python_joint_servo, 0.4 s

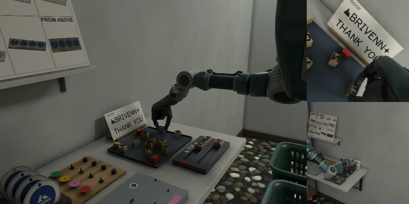R joints 6 46 -3 83 51 -53 -8, 529 -423 32, 0 0 -100, 100 6 0, 9, tips 15 29 125, 15 63 126, 7 44 67, -10 41 59, -21 40 54. Torso joints 780. Base. Camera 87 390 412, 49 -83 -29, -87 -50 -3
arm.servo_j([0.109, 0.808, -0.054, 1.451, 0.889, -0.917, -0.144])
arm.gripper.move(0.009)
arm.move_thumb(0.015, 0.029, 0.125)
arm.move_index(0.015, 0.063, 0.126)
arm.move_middle(0.007, 0.044, 0.067)
arm.move_ring(-0.010, 0.041, 0.059)
arm.move_little(-0.021, 0.040, 0.054)
torso.move(0.780)
base.move(0.000, 0.000, 0.000)

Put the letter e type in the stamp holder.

arm.servo_j([0.099, 0.839, -0.032, 1.515, 0.895, -0.964, -0.103])
arm.gripper.move(0.000)
arm.move_thumb(0.016, 0.041, 0.121)
arm.move_index(0.017, 0.053, 0.123)
arm.move_middle(0.007, 0.044, 0.063)
arm.move_ring(-0.010, 0.042, 0.057)
arm.move_little(-0.021, 0.041, 0.052)
